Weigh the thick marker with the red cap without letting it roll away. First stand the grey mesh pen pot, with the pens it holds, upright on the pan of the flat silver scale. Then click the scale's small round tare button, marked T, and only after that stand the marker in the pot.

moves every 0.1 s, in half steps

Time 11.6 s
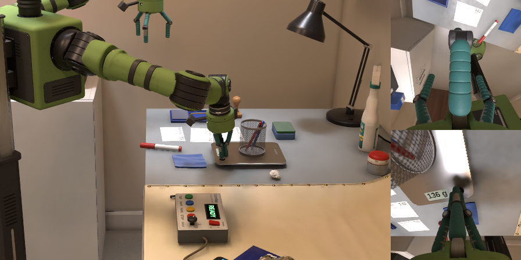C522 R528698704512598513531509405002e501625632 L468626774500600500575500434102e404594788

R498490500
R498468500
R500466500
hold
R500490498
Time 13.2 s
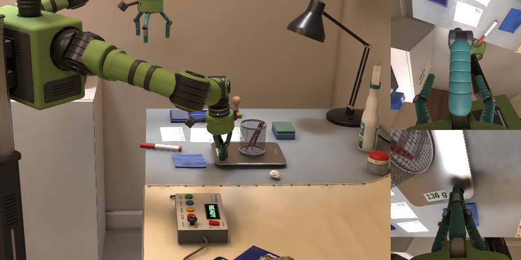C522 R527699704512598513531509405002e501625632 L468626774500600500575500434102e404594788

R502464500
hold
hold
hold
hold
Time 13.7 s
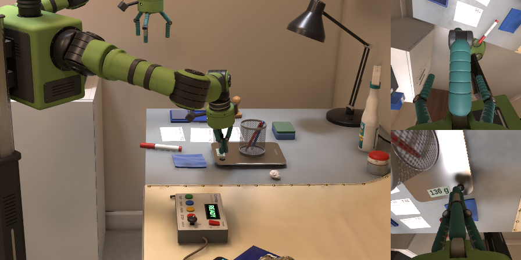C522 R527694704512598513531509405002e501624631 L468626774500600500575500434102e404594788

R481482511498498502515
R460464525496498504513
R425456550492498507500
R400460565489496509518e523512563
R381474579487496511500e524528584
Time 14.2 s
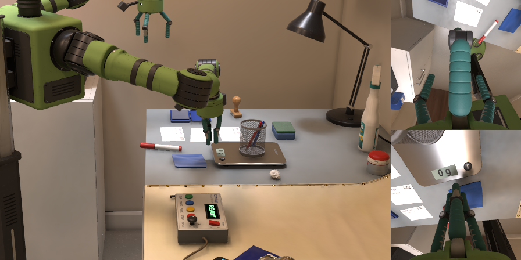C522 R516688711508599509533506406018e503625636 L468626774500600500575500434102e404594788

R378488583487496511525e523532599
R382502581487496511500
R391514574489496509500
R412520561491496509500
R437526545
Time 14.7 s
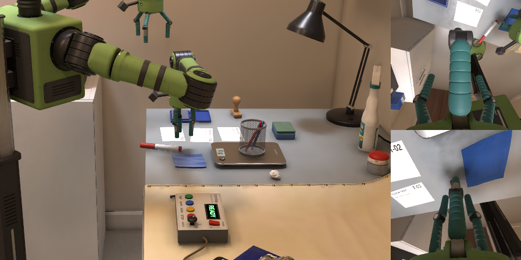C522 R495689726502600501535501406040e506632655 L468626774500600500575500434102e404594788

R464520525496500504500
R483514511498500502505
hold
hold
R500500500500500500497
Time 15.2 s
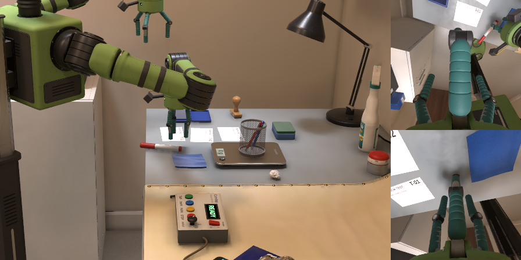C522 R492691728500600500535500406045e505634660 L468626774500600500575500434102e404594788

hold
hold
hold
R502518498500502500500
R504538498500504500500
R506554498
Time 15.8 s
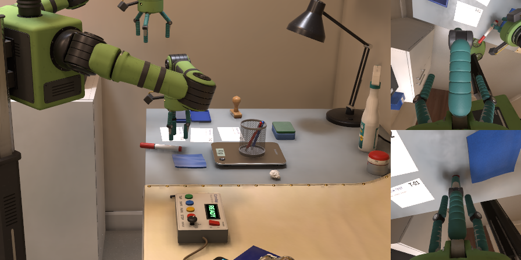C522 R492693728500600500534500406042e505635660 L468626774500600500575500434102e404594788

R504558498
R502552498
R500540500
R500526500
hold
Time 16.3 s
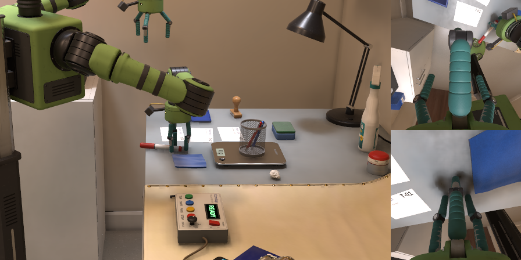C522 R492702728500600500533500406042e504638659 L468626774500600500575500434102e404594788

hold
R500502500500500500460
R498500500500500500460
R498500500500500500460
hold
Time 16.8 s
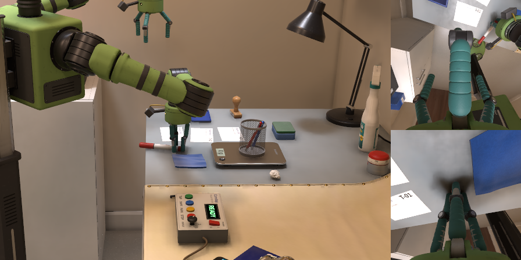C522 R492703728500600500533500406020e504639660 L468626774500600500575500434102e404594788

R500496500
R502478500
R502456500
R504438500
R502434500
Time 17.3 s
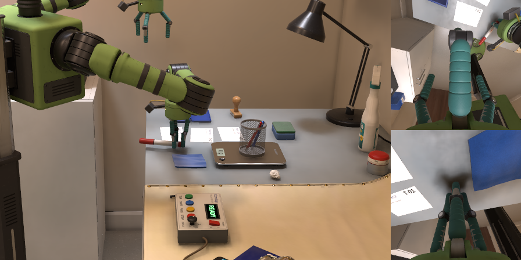C522 R493698728501600500533500406020e505637659 L468626774500600500575500434102e404594788

R502450498
R500470498
hold
R500496500
hold
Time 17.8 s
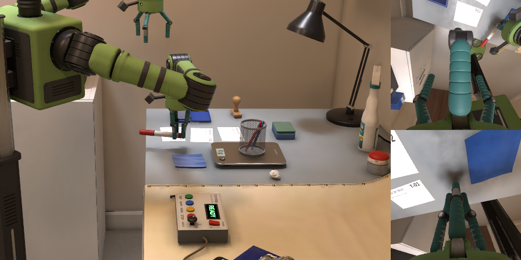C522 R493692728500600500533500406020e505634659 L468626774500600500575500434102e404594788

hold
R518482501499498492500
R540460499499498482500
R566434497498496468500
R584418494497494458500
R594406493497492452500
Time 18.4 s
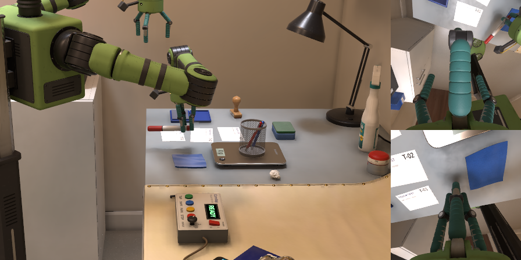C522 R501684727514599499535495406020e507630659 L468626774500600500575500434102e404594788

R598400493496492450500
R598400493496492448500
R598402493496494448500
R594410491496494448500
R592414491496492450500
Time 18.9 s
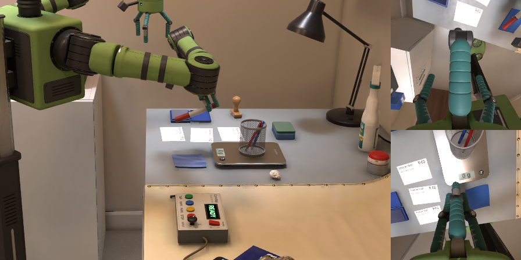C522 R520665726546589499535480408020e508622659 L468626774500600500575500434102e404594788

R590420491496492450500
R590424491496492448500
R588430492496492448500
R583434490496492448500
R580442490496492448500
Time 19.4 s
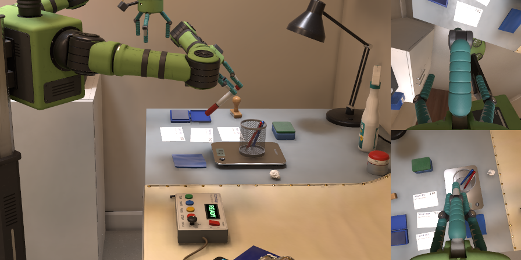C522 R537650724573568500531467411020e508618656 L468626774500600500575500434102e404594788

R573450489496492448500
R570458491496492448500
R564466491496492450500
R552476496499492458500e499476486
R540486497500494466500e502446494 Le500498500
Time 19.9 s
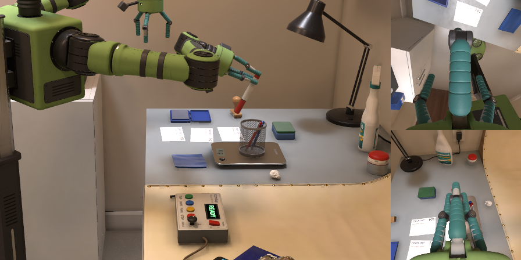C522 R551642723592540503522455413020e508617652 L468626774500600500575500434102e404594788

R532488496500494470500e500418506
R526492494498496476500e499408516
R524494492499498480500e497412520
R521496490497500486500e496430522
Re497458512
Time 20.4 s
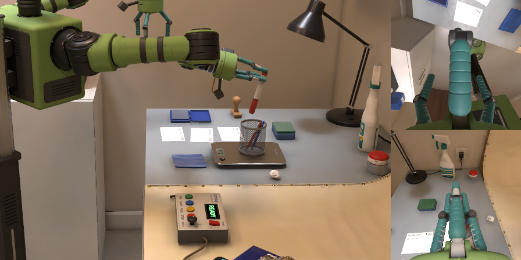C522 R556641722597524506517452414020e508601654 L468626774500600500575500434102e404593788

R508500493500500496500
R502500496500500498500
hold
hold
R500504500
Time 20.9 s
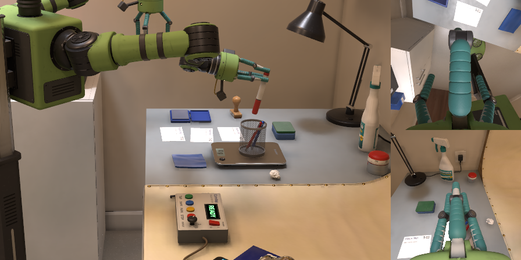C522 R557640721597522506516451414020e508599655 L468626774500600500575500434102e404593788

R496524500e499488520
R490550501e501486536
R482574501500500498500e500484560
R478592500498500498500e501494572
R476600498498500498500e502508576
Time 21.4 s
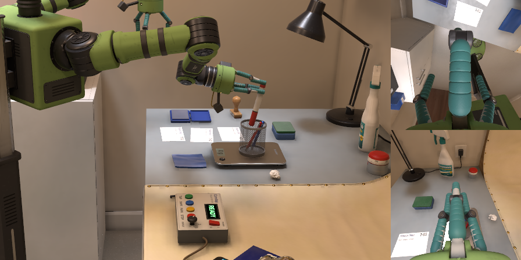C522 R554652722598521506516451414020e508597662 L468626774500600500575500434102e404594788

R476598498498502498500e501524572
R482572499
hold
R496516500
hold
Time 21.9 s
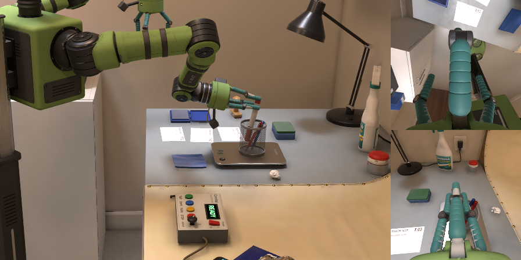C522 R552663721598520505514450415020e508601672 L468626774500600500575500434102e404594788

hold
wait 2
R500512500498506500500
R498522498498512502500
R498532496496518502500
R498534496496522502500
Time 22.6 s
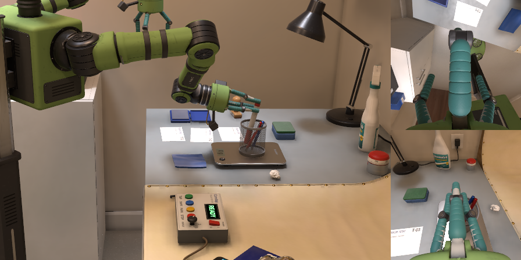C522 R552666721598521500511449414020e508603675 L468626774500600500575500434102e404594788

R498532496496520502500
R496528494496518502500
R498518496
hold
hold
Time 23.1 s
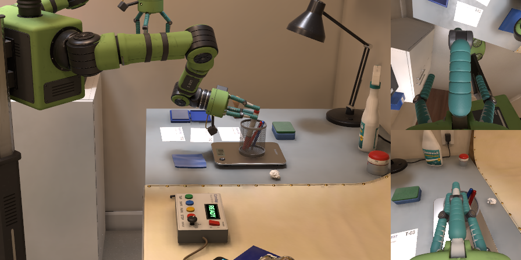C522 R551670720597521489502447415020e507607680 L468626774500600500575500434102e404594788

hold
hold
R500504500500500500523
hold
hold
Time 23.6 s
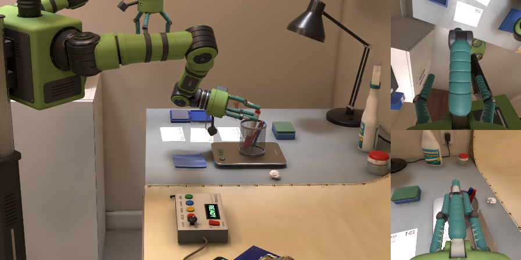C522 R551671720597521489502447415039e507608680 L468626774500600500575500434102e404594788

hold
R490496501
R472490502
R448476508500500500508
R427460511
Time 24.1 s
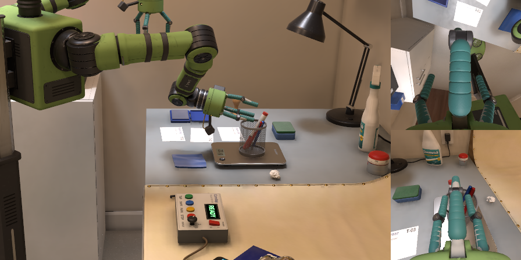C522 R548670721597521489502447415046e507607681 L468626774500600500575500434102e404594788

R417446514500500500519
R419434512
R428434509500500500510
R444442506
R462458503e493470511
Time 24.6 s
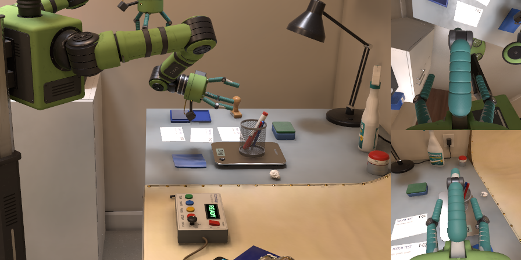C522 R533658723597522490503448415071e506601683 L468626774500600500575500434102e404594788

R480474501e493478513
hold
hold
hold
hold
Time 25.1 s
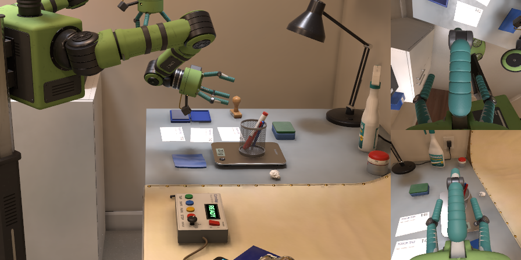C522 R530655723597522489502448415071e505598684 L468626774500600500575500434102e404593788

hold
hold
hold
hold
hold
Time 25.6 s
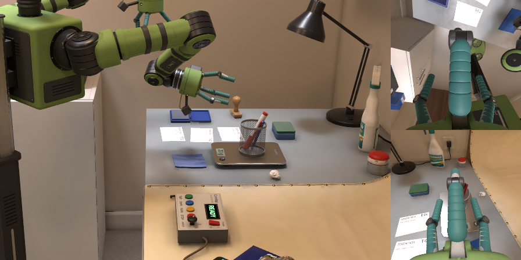C522 R530655723597522489502448415071e505598684 L468626774500600500575500434102e404593788

hold
hold
hold
hold
hold
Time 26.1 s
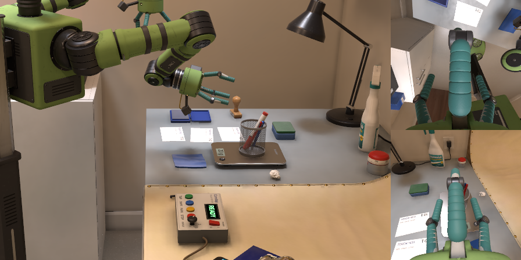C522 R530655723597522489502448415071e505598684 L468626774500600500575500434102e404593788

done
